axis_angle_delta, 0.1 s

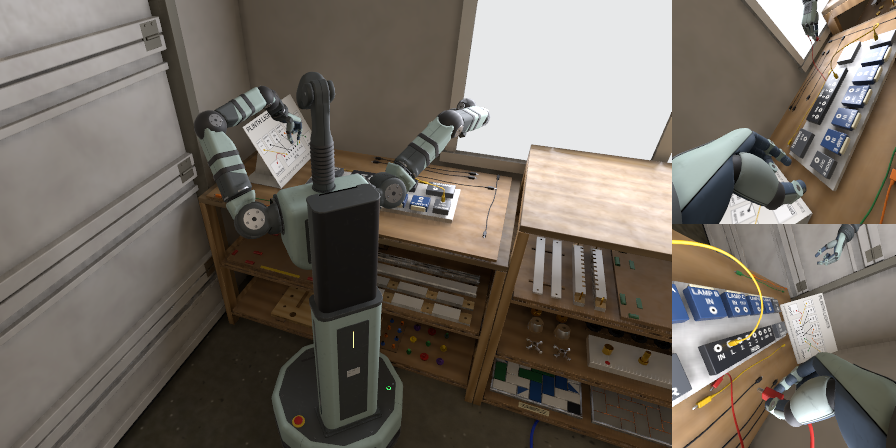R 400 -583 225, 30 -13 -94, 53 85 5, 2, tips 13 29 105, 14 49 105, 5 38 53, -8 36 47. L 484 -40 308, -1 0 -100, -54 84 1, 13, tips 13 -21 104, 13 -57 105, 5 -37 62, -9 -34 55. Base. Camera -982 333 996, 77 -27 -58, -35 -93 -3

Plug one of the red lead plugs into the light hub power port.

right position: 0.2 0.5 1.1; rotation: -0.57 -0.69 0.45 5.6; gripper: 0.0; thumb: 0.1 0.8 -0.2; index: 0.1 -0.7 -0.2; middle: 0.0 -0.1 0.0; ring: 0.0 -0.1 0.1
left position: 0.0 0.0 0.0; gripper: 1.3; thumb: 0.0 0.1 0.0; index: 0.0 0.0 0.0; middle: 0.0 0.0 0.0; ring: 0.0 0.0 0.0
base: 0.0 0.0 0.0
